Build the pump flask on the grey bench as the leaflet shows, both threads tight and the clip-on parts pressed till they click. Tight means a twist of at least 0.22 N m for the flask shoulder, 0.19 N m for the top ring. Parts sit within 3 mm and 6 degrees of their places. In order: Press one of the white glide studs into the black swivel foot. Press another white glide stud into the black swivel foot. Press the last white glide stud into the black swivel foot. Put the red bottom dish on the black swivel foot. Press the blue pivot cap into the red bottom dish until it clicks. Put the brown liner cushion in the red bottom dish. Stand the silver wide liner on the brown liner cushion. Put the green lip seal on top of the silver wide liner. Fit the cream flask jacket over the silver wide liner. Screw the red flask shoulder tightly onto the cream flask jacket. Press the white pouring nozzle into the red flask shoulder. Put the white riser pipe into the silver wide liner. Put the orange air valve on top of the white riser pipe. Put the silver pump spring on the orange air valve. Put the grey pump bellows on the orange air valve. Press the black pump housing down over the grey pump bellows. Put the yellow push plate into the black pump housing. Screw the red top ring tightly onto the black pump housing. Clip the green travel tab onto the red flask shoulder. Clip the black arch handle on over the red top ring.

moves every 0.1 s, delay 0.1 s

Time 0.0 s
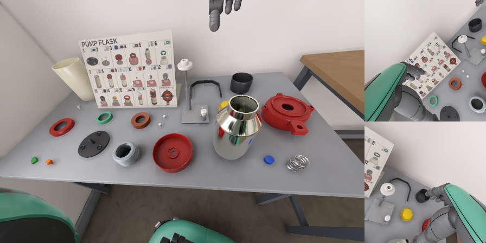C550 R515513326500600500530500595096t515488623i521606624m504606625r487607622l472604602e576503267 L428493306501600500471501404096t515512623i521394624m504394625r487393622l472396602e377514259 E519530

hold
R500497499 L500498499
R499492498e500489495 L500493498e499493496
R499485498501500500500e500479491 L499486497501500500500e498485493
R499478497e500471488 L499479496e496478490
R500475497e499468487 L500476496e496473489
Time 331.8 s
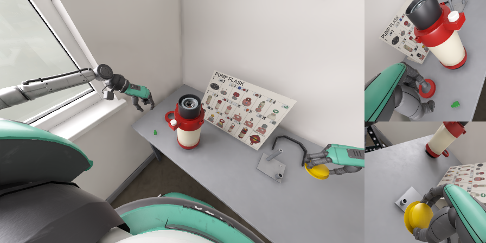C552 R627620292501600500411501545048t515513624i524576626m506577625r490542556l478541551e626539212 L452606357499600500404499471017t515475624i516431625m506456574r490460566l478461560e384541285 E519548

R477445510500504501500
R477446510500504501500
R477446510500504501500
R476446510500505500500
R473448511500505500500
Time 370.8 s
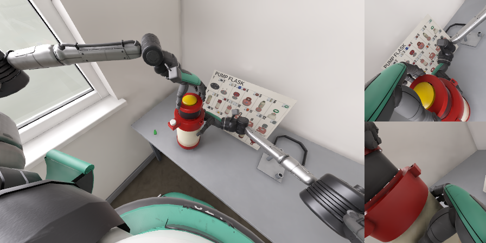C552 R509621344408526470469500595096t515482620i521608623m504607625r488604622l472601604e584583260 L505581341501600492405499470091t514505625i521400625m504397626r487401621l472403606e403528309 E519548

L499501499499549499500
L499501499499550499500e527508518
L499501500499551499500
L499501500498551499500
L499501500498550499500e544504520
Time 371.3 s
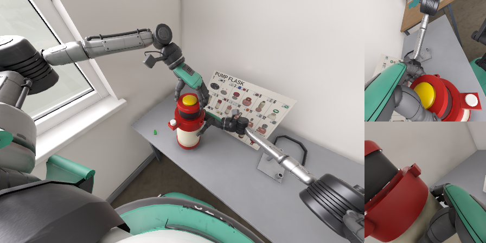C552 R509621344408525470469500595096t515482620i521608623m504607625r488604622l472601604e584583260 L504581342495600494414499551091t515505625i521401625m504398626r487401621l472403606e416532318 E519548

L500501500499550499500t501462500
L500501500499550500500
L500501500498548500500
L500501500498545500500t496462500m501508500e540498508
L500501500499537500500
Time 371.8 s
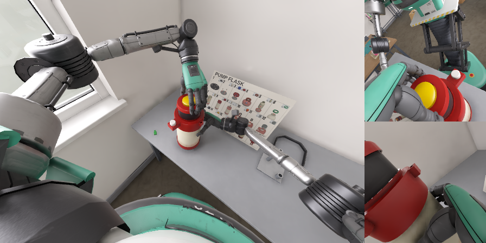C552 R509622344408525470469500595096t516482620i521608623m504607625r488604622l472601604e584583260 L503582343493600499478500597091t522506625i520401625m503399626r487404622l472403606e436533324 E519548

L500500499499527501500t489462499m502507500
L500500498499516501500
Lt486462499r502504500
Rt498505501i500497501m501498500
Lt487462499m503508500
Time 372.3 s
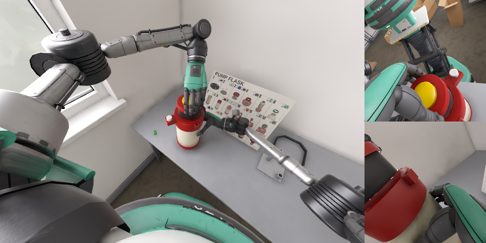C552 R510622344408526471470500595096t516482620i520607623m504606625r488604622l472601604e584583260 L503581343492600501501499600091t520506624i520401625m503399625r488403622l472403606e442532325 E519548

L501500499498502500500
Lt487462499
hold
hold
Rt499502501i500499501m500499501r500499500 Lt494481502i500510502m501504501r501503500
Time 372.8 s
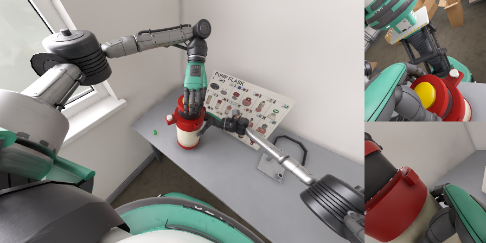C552 R510622344408526471470500595096t516482620i520607623m504606624r488604622l472601604e584583260 L503581343492600501501499600091t516506624i521401625m504398625r488402621l472403606e442532325 E519548

Rt501500500i501500500m499500500r500500501 Lt501500500i499500500m500501500r500501500
Rt500499499i500501499m500501499r500501500l500501499 L500499498t501501500i500499500m500499500r500499500l500499500
R499499500t500499499i500502499m500502499r500502500l500502499 L500498498t500501500i500498500m500498500r500498500l500498499
R504498501t500498499i500503498m500503498r500502499l500503498 L500493499t499500500m500497500r500497500l500498499
R512496504t500498499i500503498m500503498r500503499l500503498 L501485499t499501500i500497500m500497500r500497500l500497499
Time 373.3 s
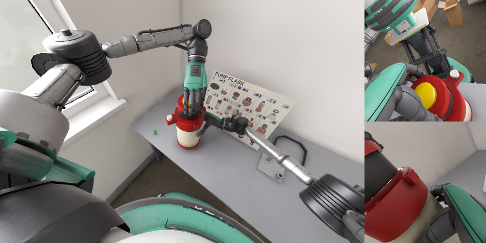C552 R509622344408525470469500595096t515480618i520609622m504608624r487606622l471603603e584583260 L503581343492600500503500600096t518510624i521399625m504397626r488401621l472402606e442532325 E519548

R524493507t500493496i500510493m500511493r500511494l501508494 L501473499t499507497i500492497m500492497r500489498l500493496e501481499
R533490509t502487492i500515490m500512492r500520487l498519485 L500466499t498512494i500489494m500489494r500486496l500489493e502475499
R537489511t499488491i500516488m500513491r500520485 L500469500i500489495m500493496e501479498
R536489511t499493493i501511491m500511492r500513489l497514486 L500478500t501505497i500490495l500493495
R528492509t499497495m500508493 L499489501t501501499
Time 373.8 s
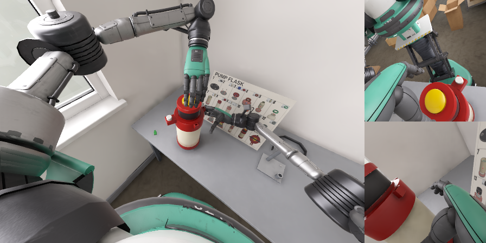C552 R524617349408525470469500595096t515465609i521628609m504626612r487629606l470621588e586579263 L503568343492600500503501600096t516522618i521389622m504386621r488385618l472390598e443524325 E519548

R519495506t500498497l499504495 L499496501t499499500
R509497503 Lt499500500
Lt501500500
Lt500499500
Lt499500500
